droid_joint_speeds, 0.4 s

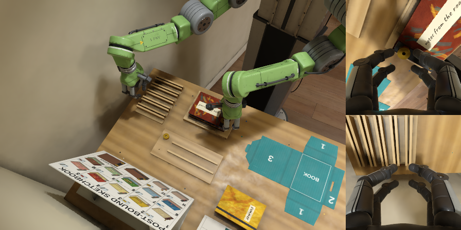R joints 14 -15 83 39 129 137 102, 499 -298 122, 0 0 -100, 98 21 0, 20, tips 19 -18 146, 18 18 147, -18 18 146, -18 -18 146. L joints -27 -52 92 61 136 126 -153, 358 53 72, 0 0 -100, -72 -69 0, 34, tips 19 25 146, 18 -25 146, -18 -24 147, -18 24 147. Torso joints 750. Base. Camera 779 252 1014, -28 -36 -89, -66 75 -9

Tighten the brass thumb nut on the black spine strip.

[0.00, 0.00, -0.01, 0.00, 0.00, -0.01, 0.00, 0.85, 0.000, 0.000, 0.000, 0.000, 0.000, 0.000, 0.000, 0.000, 0.000, 0.000, 0.000, 0.000, -0.12, 0.22, -0.34, 0.27, -0.16, 0.25, 1.90, 0.73, 0.000, 0.000, 0.000, 0.000, 0.000, 0.000, 0.000, 0.000, 0.000, 0.000, 0.002, 0.001, 0.002, 0.000, 0.000, 0.000]
